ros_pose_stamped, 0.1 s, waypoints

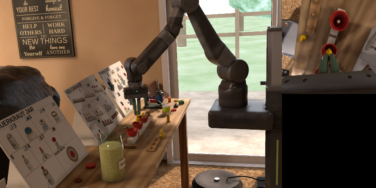R 476 292 926, 0 0 -100, 90 45 0, 6. Base. Camera -114 1857 1409, 33 -92 -23, -94 -32 -7
pose: {position: {x: 0.4761, y: 0.2918, z: 0.9265}, orientation: {x: -0.527, y: -0.850, z: -0.001, w: 0.000}}
gripper: {position: 0.0060}
base: {forward: 0.0000, left: 0.0000, turn_left: 0.000}

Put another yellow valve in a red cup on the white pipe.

pose: {position: {x: 0.4768, y: 0.2928, z: 0.9137}, orientation: {x: -0.527, y: -0.850, z: -0.001, w: 0.001}}
gripper: {position: 0.0002}
base: {forward: 0.0000, left: -0.0003, turn_left: 0.000}
